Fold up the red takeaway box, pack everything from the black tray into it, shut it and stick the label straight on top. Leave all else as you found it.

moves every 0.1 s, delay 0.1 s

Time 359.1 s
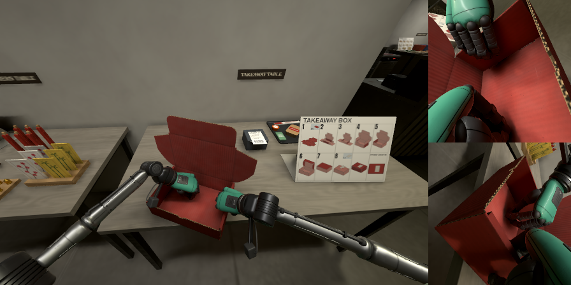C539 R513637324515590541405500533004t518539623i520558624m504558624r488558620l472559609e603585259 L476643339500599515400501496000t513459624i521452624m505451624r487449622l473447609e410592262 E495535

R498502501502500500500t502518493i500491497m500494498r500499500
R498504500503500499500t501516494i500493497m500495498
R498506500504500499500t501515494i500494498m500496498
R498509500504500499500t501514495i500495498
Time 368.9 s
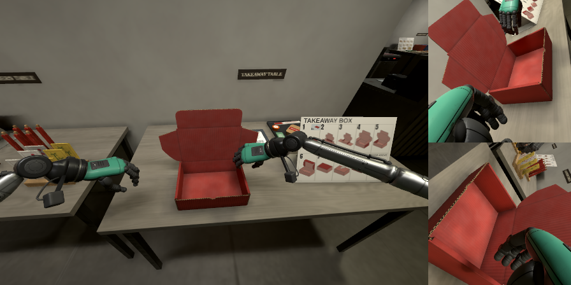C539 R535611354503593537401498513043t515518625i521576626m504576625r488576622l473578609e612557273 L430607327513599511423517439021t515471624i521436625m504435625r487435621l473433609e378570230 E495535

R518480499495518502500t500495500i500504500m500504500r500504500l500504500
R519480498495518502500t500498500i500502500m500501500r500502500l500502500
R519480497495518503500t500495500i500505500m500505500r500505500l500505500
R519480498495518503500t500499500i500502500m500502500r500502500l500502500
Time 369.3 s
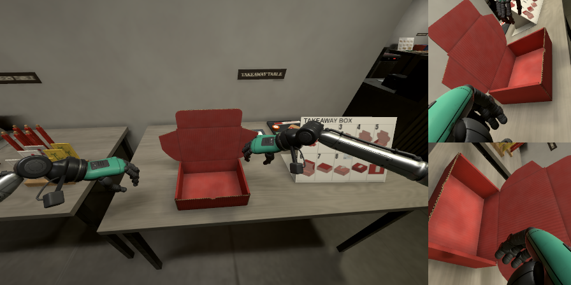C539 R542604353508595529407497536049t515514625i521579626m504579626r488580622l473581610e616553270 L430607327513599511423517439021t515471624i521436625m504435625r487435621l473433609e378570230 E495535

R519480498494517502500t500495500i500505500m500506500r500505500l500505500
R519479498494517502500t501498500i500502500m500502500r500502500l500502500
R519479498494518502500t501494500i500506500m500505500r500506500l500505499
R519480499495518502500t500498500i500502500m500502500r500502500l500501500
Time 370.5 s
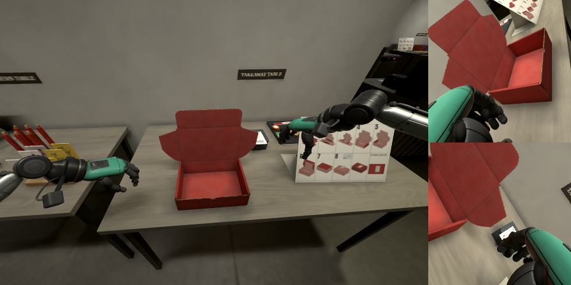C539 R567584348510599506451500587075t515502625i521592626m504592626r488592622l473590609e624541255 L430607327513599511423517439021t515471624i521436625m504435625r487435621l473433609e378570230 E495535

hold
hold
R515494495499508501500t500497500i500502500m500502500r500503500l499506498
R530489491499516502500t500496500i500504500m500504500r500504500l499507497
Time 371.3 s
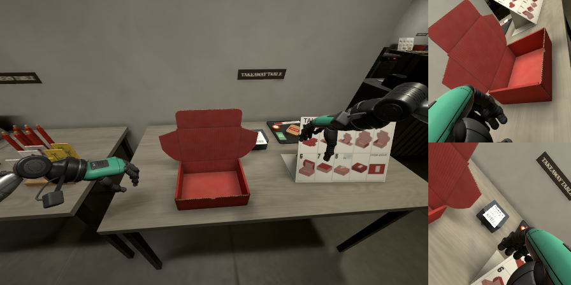C539 R585578342507600500481501598086t515496625i521597626m504597626r488598622l473595607e626535243 L430607327513599511423517439021t515471624i521436625m504435625r487435621l473433609e378570230 E495535

R536488489498518502500t500496500i500504500m500504500r500504500l499506497
R536487489498518502500m500503500r500503500l500504498e501494481
R536487489498519502500t500496499i500503499m500504499r500504500l499505497
R536488489498519502500i500502499m500504500l499505497
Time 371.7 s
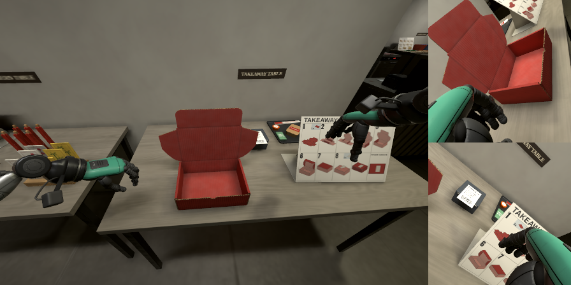C539 R598572337503600497506503600094t515492624i521602626m504601626r487602622l473599605e627531236 L430606327513599511423517439021t515471624i521436625m504435625r487435621l473433609e378569229 E495535

R536486488498518502500t500496499i500504499m500504500r500504500l499505497
R536487486498518502500t500498499r500502500l500504498
R534490479498518502500t500498499i500506498m500502500r500502500l500505497e499495481
R533493472497518503500
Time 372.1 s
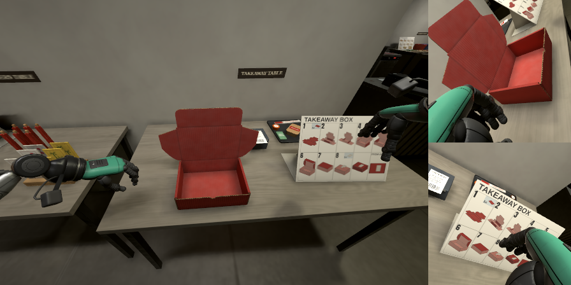C539 R615567329498600494536507593096t515488623i521604625m504605625r487606622l472602603e626528227 L430607327513599511423517438021t515471624i521436625m504435625r487435621l473433609e378570229 E495535

R533494466497518503500
R532497462497518502500l499502499
R532496462497518502500
R533497462497518503500
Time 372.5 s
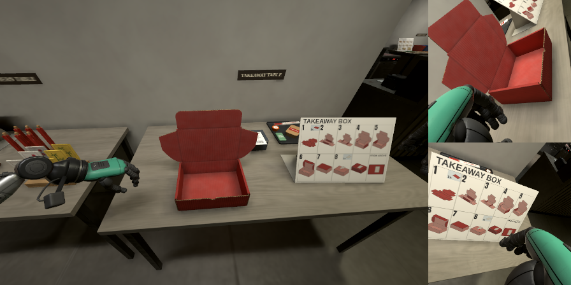C539 R629566314491599491560512579096t515488623i521604625m504606625r487607622l472603603e623525214 L430608327513599511423517438021t515471624i521436625m504435625r487435621l473433609e378570230 E495535

R533497462497518503500
R533497461497518502500
R534496461497518502500
R534495462497517503500
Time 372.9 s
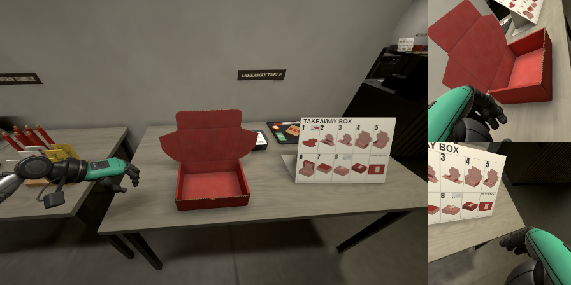C539 R644565297484598491579518559096t515488623i521604625m504606625r487607622l472604602e618521202 L430608327513599511423517439021t515471624i521436625m504435625r487435621l473433609e378570230 E495535

R534495463497517503500e491498486
R532495464496517502500
R525496471497514502500
R517498480498509501500
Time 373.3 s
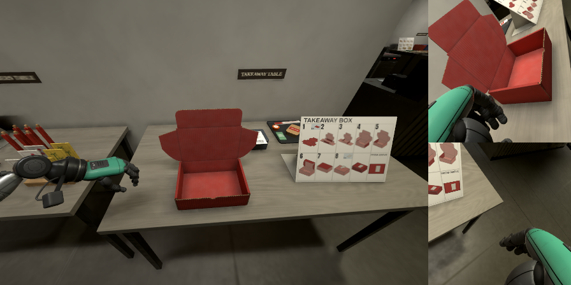C539 R656562281478597492590523538096t515488623i521604625m504606625r487607622l472604602e614519196 L430607327513599511423517439021t515471624i521436625m504435625r487435621l473433609e378570229 E495535

R509500489499505500500
hold
hold
hold
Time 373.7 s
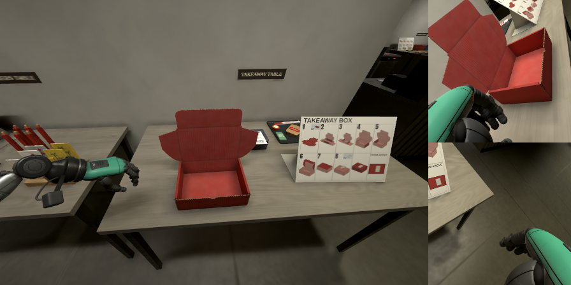C539 R659562278478597492591524533096t515488623i521604625m504606625r487607622l472604602e614519196 L430607327513599511423517439021t515471624i521436625m504435625r487435621l473433609e378570230 E495535

hold
hold
B499498502
B497495507
B495491512
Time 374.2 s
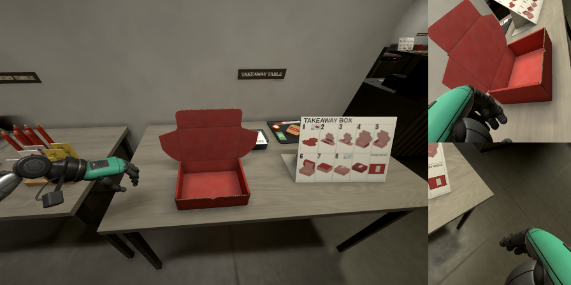C539 R659562278478597492591524533096t515488623i521604625m504606625r487607622l472604602e614519195 L430607327513599511423517439021t515471624i521436625m504435625r487435621l473433609e378570229 E495535

B494488517
B492484522
B490481527
B488478532
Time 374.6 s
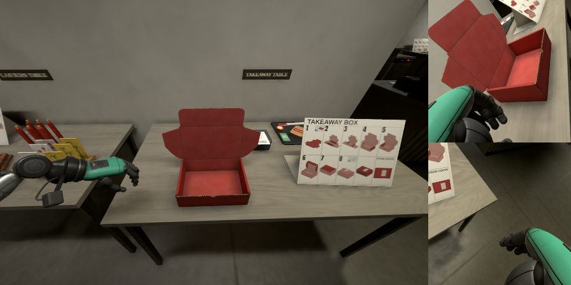C539 R659562278478597492591524534096t515488623i521604625m504606625r487607622l472604602e615519196 L430607327513599511423517438021t515471624i521436625m504435625r487435621l473433609e379570227 E495535

B487475536
B486471540
B484468544
B483466547
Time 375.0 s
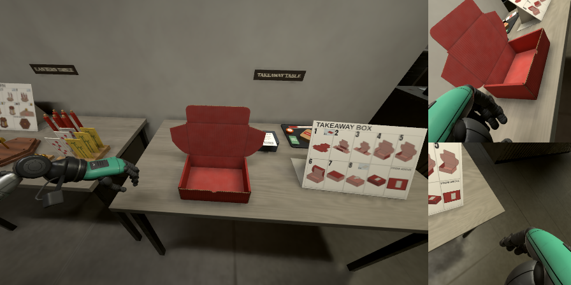C539 R659562279478597492591523534096t515488623i521604625m504606625r487607622l472604602e614519196 L430607327513598511423517439021t515471624i521436625m504435625r487435621l473433609e379570230 E495535

B482464550
B481461553
B480459556
B480458558
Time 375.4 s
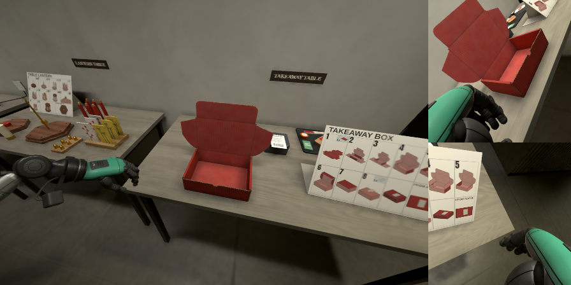C539 R659562279478597492591524534096t515488623i521604625m504606625r487607622l472604602e617519197 L430607327513598511423517439021t515471624i521436625m504435625r487435621l473433609e381570226 E495535

B479457560
B479456561
B479455562
B478455562
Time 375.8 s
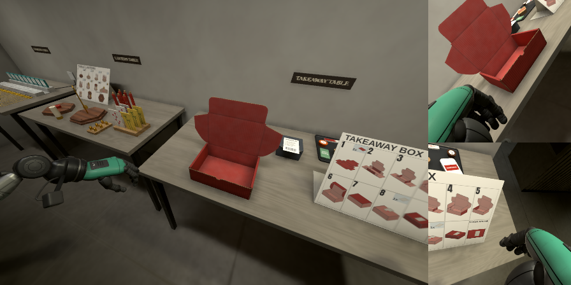C539 R659562279478597492591524534096t515488623i521604625m504606625r487607622l472604602e617519198 L430607327513598511423517439021t515471624i521436625m504435625r487435621l473433609e381570226 E495535

B478455562
B479455562
B479456561
B479457560
